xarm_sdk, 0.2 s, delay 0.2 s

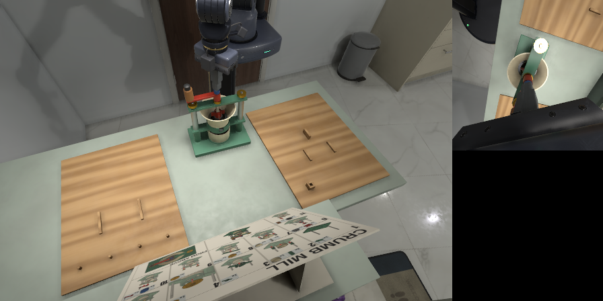R 488 -266 1092, 1 -1 -100, 84 54 1, 0. Base. Camera 1036 -458 1582, -53 22 -82, 37 93 0
arm.set_servo_cartesian([487.5, -265.7, 1092.3, 179.7, 0.7, 122.5])
arm.set_gripper_position(0)
base.move(0.0, 0.0, 0.0)

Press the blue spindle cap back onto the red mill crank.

arm.set_servo_cartesian([485.6, -264.9, 1069.8, 179.9, 0.3, 122.5])
base.move(0.1, 0.1, 0.0)
